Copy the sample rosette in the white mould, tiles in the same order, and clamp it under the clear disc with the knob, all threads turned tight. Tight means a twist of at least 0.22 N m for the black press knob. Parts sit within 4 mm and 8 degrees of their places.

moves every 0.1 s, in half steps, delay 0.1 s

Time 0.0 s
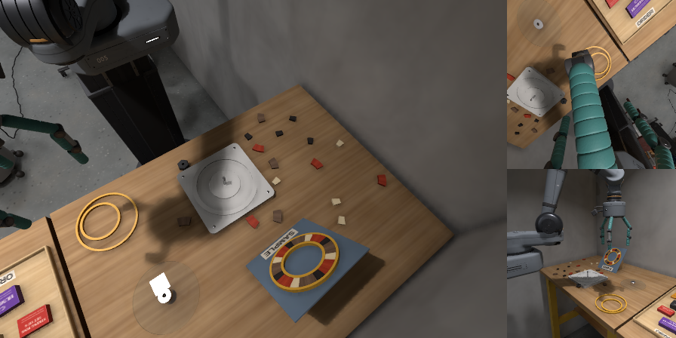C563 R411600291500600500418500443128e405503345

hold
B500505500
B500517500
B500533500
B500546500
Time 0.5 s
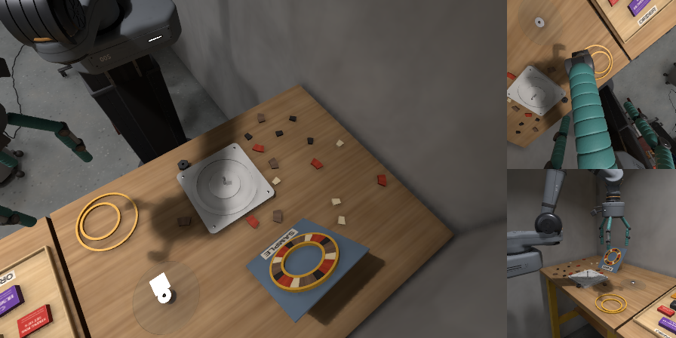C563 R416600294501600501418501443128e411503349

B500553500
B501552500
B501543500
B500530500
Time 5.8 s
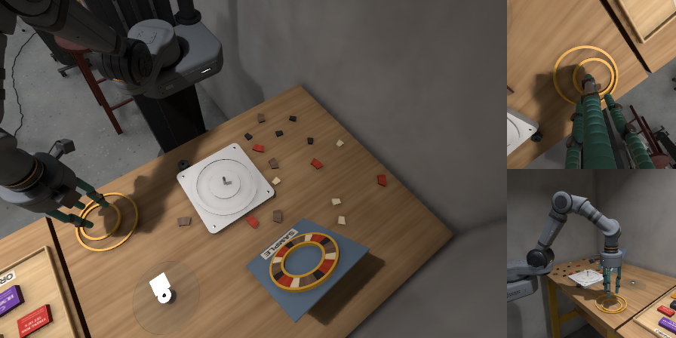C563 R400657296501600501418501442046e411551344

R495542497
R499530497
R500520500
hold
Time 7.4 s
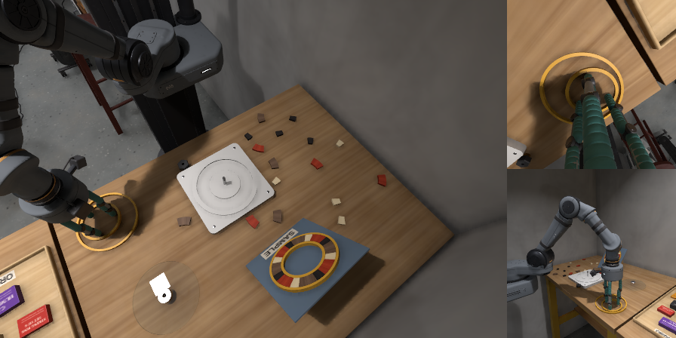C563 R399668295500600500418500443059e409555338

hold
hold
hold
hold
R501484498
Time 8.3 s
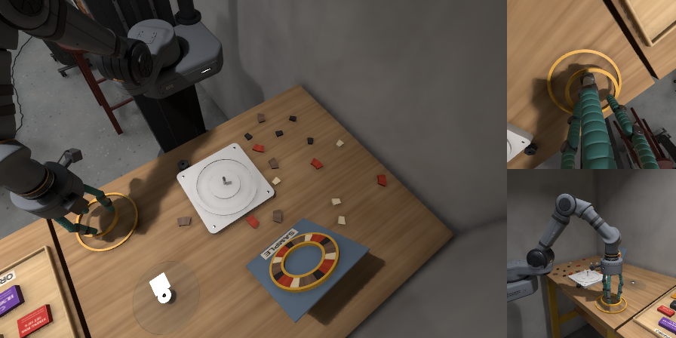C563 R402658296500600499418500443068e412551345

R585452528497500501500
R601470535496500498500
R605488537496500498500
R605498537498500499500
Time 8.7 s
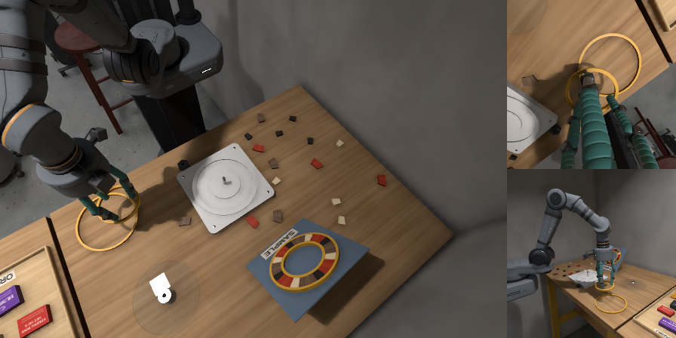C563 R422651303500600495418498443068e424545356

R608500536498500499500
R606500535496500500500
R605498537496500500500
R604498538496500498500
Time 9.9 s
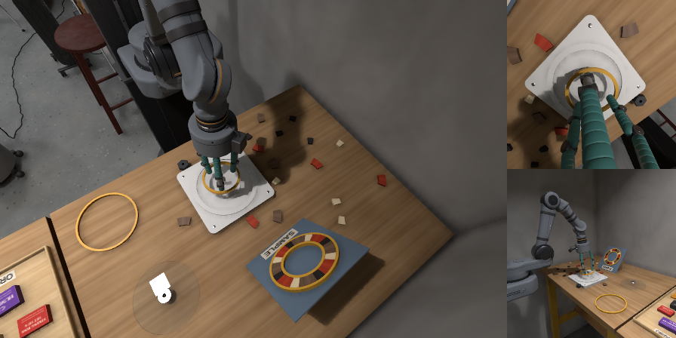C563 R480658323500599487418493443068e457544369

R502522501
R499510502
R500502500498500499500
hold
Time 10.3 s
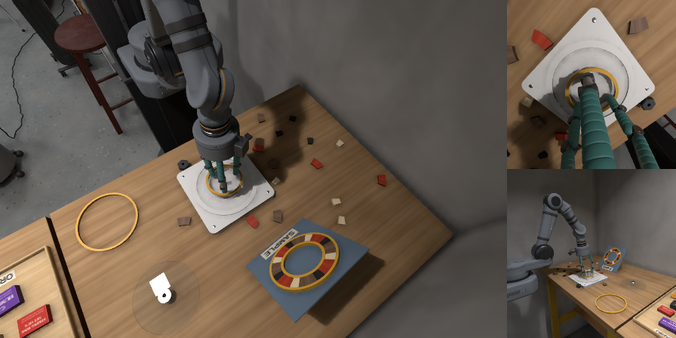C563 R480661323501599486418493443068e459544367

hold
R500504500
R502508501
R503510499
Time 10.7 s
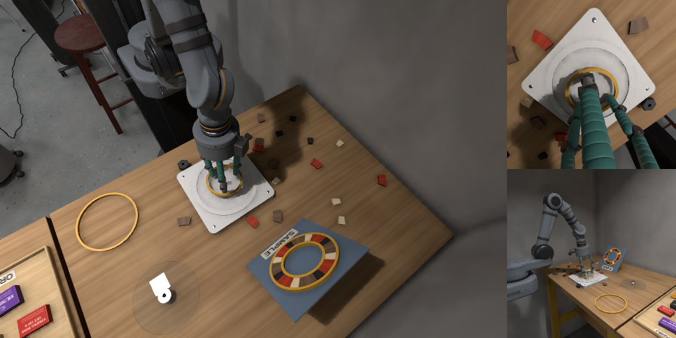C563 R480661323501599486418493443068e459544367

R501508498
R499504493
R499502488
R500502491506500501500
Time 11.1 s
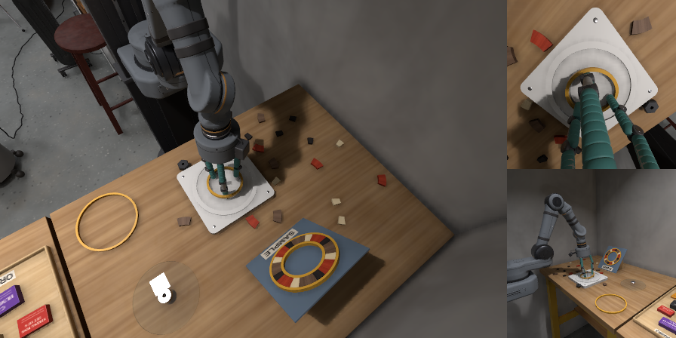C563 R481663322501599486418493443068e460545365

R500504496512500502500
R501508498515500501500
R501508498515500501500
R502504501511500501500
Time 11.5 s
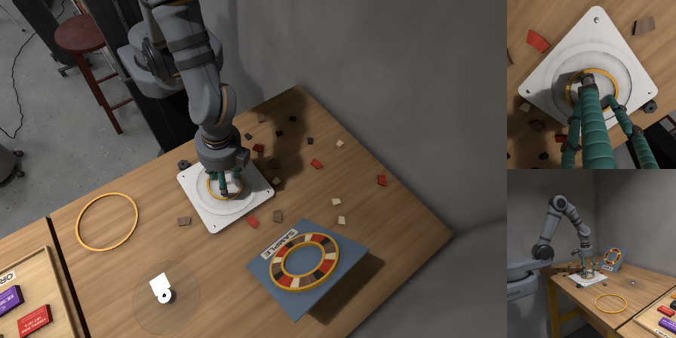C563 R481664321500600497418498443068e461547359

R501502503507500499500
hold
R499502502
hold
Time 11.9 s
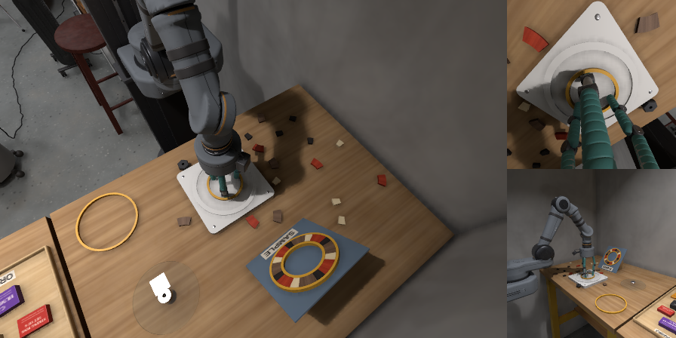C563 R481664321500600500418500443068e460548357

hold
R500500500500500500490
R500500500500500500490
R500500500500500500490
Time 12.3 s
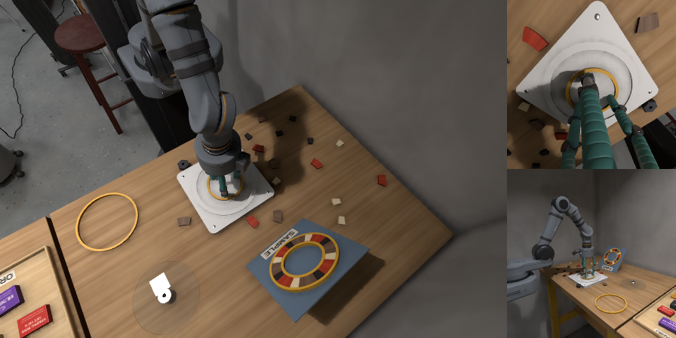C563 R481664321500600500418500443063e460548357

R500500500500500500490
R500502500500500500490
hold
hold
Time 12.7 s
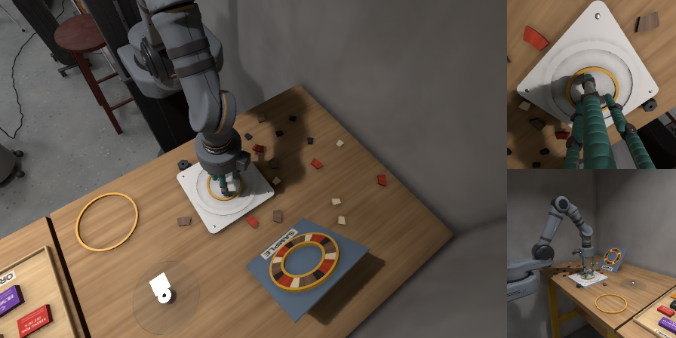C563 R481664322500600500418500443050e460548357

R499502497
R498498499
R498488499
R496472498500500500540
R480456494500500500540
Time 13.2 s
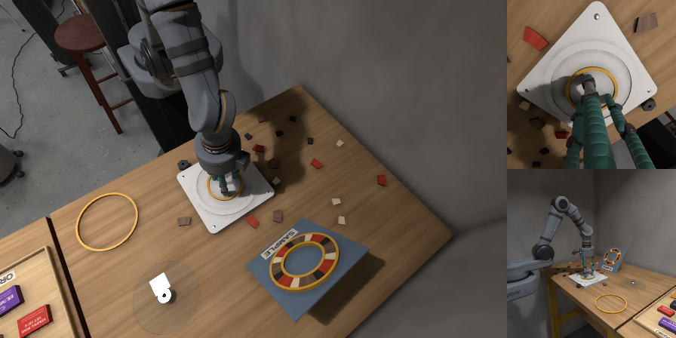C563 R480662321500600500418500443050e459547359

R459452488500500500540
R432464478500500500540
R412482470500500500540
R402494467502500501540
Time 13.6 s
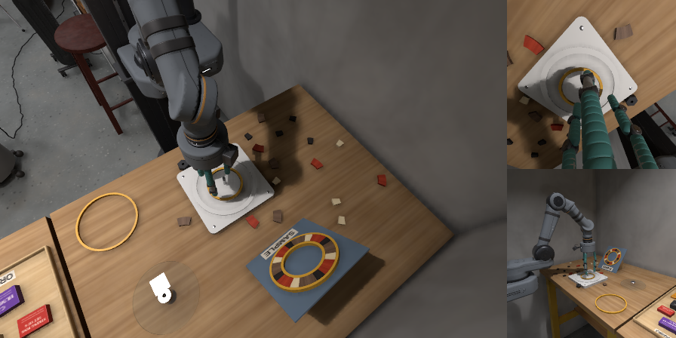C563 R470653318500600499418500442074e449544362

R399498465
R399500464
R400500466
R399500465
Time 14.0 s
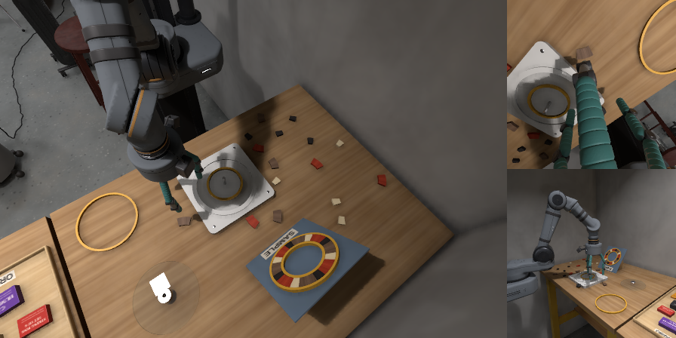C563 R447653310500600501418501442109e437545357

R399500465
R399500465
R400500466
R401508469
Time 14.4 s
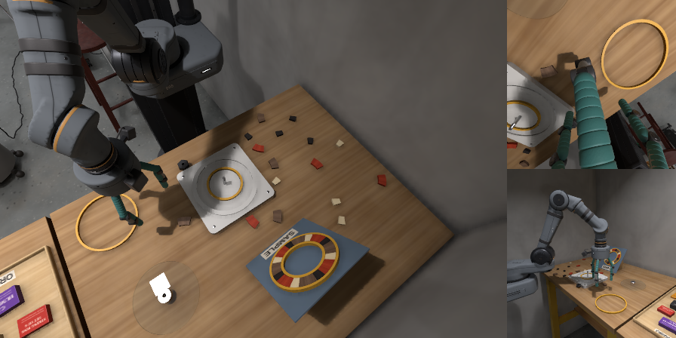C563 R425653303500600501418501442109e425547351

R407516472
R421530475
R443542479
R466546487
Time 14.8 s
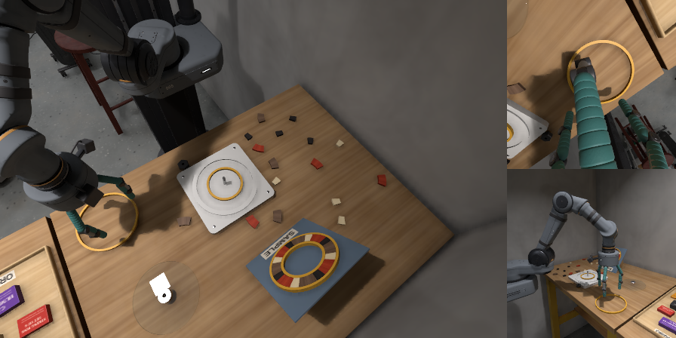C563 R406658297500600501418501442109e415551343

R483544493
R494532499
R498520499
R501510498
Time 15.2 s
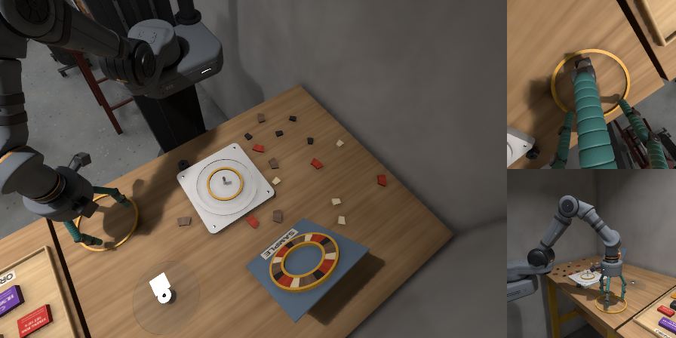C563 R403666295500600501418500442109e413554339

hold
R502500501
hold
R500500500
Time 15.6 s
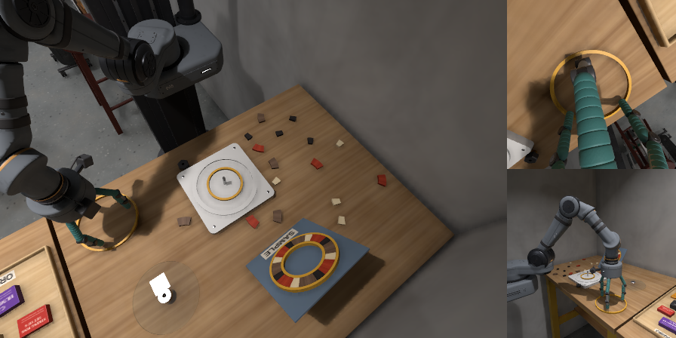C563 R403667295500600500418500442109e413554339

R500508500
R500516500
R502518501
R501512498
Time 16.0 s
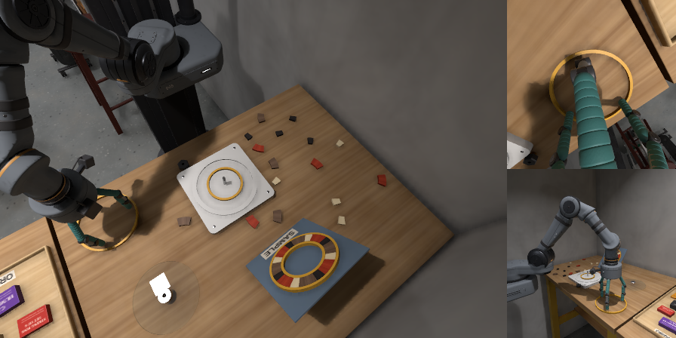C563 R403669295500600500418500442109e413555337

R500506500
R500502500498500499519
hold
hold
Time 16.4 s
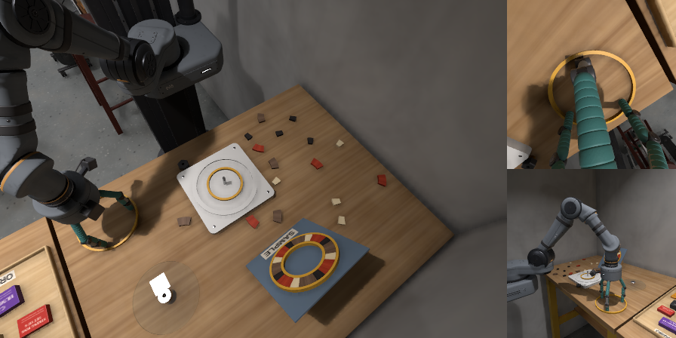C563 R403671295500600500418500442110e412556337

hold
hold
hold
hold
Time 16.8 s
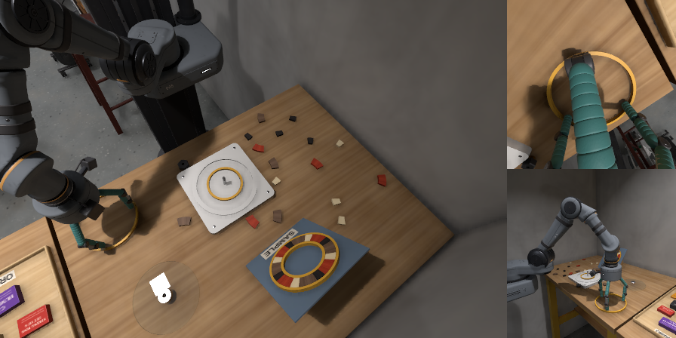C563 R403671295500600500418500442126e412556337

hold
R500486500
R502468501
R512450504
R527440509
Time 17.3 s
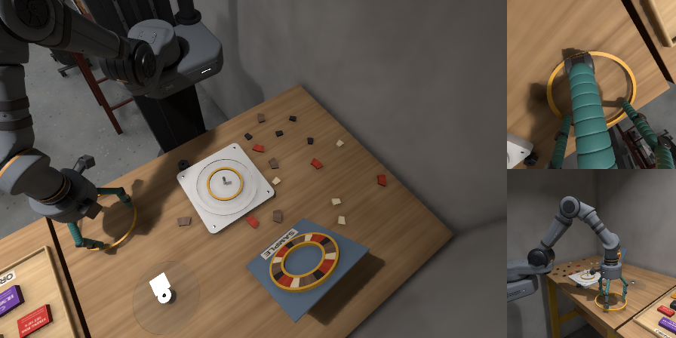C563 R404666296500600500418500443126e414553341

R554442517498500499500
R579454525
R594472531497500501500
R602486533
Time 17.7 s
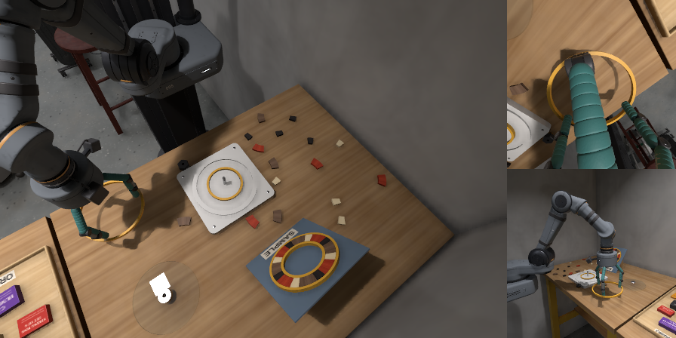C563 R417654300501600498418499443127e424547351

R603494536
R603498536498500499500
R601500532
R601500532498500499500
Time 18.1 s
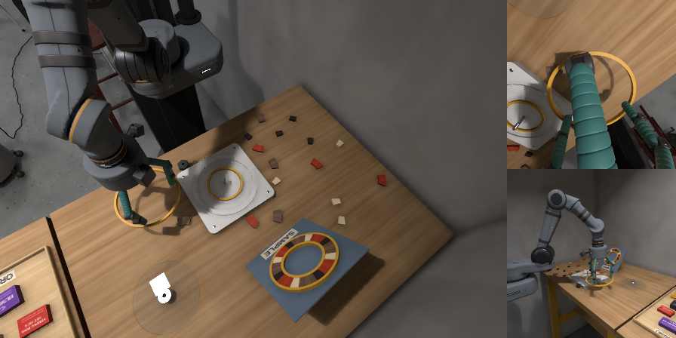C563 R439653307500600495418497443126e436544359

R601502532
R602500533498498499500
R599500531
R597504530497500496500
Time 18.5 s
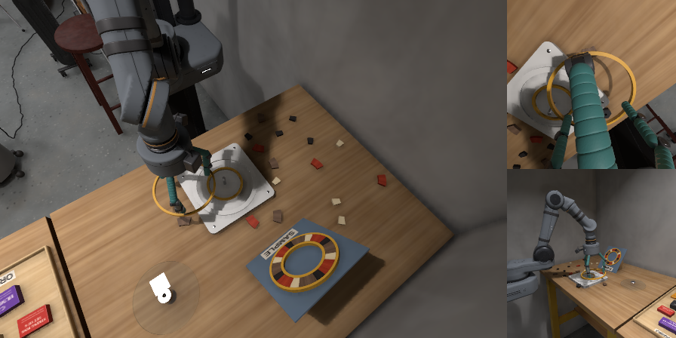C563 R462653315500600494418496442126e448544364

R583514527
R567524523498500499500
R546534515
R525538508
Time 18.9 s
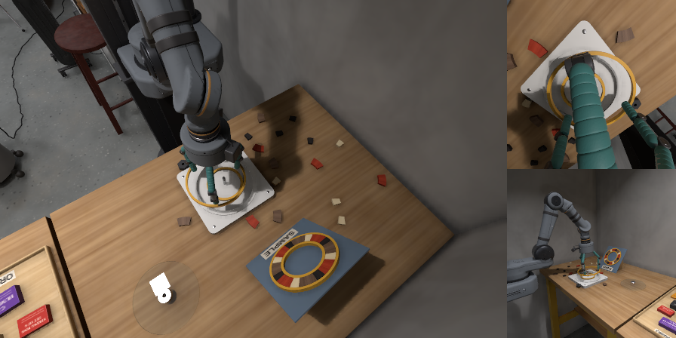C563 R479657320500600492418496443126e458545364

R509530505499500497500
R502520501
R500510500
hold
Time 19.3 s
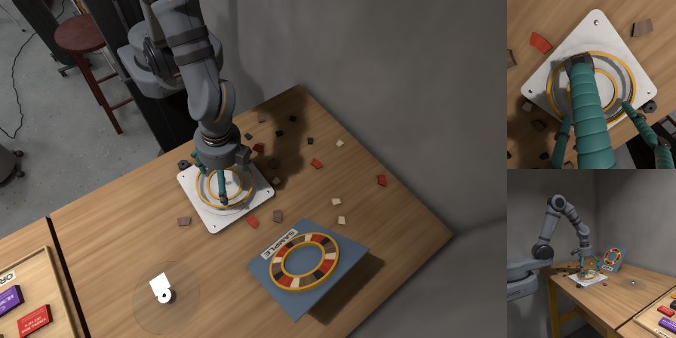C563 R481663321501600492418496443126e460546362

hold
hold
R498504499
R499510497
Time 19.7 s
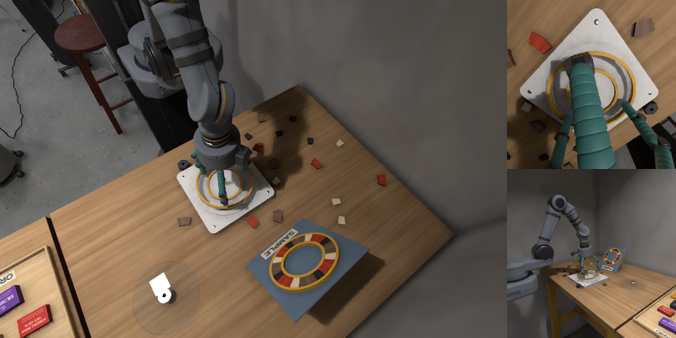C563 R481664321501600492418496443126e460546361

R499510497
R500506500
R499502506
R499502511
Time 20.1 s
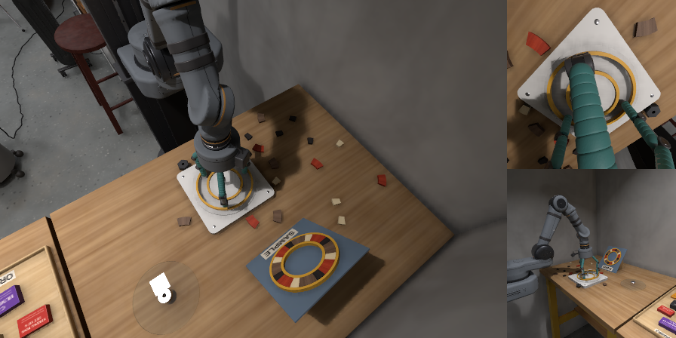C563 R480665321501600492418496443126e461547360

R500504509504498502500
R501506503508500502500
R500508500511500501500
R501508498509500500500
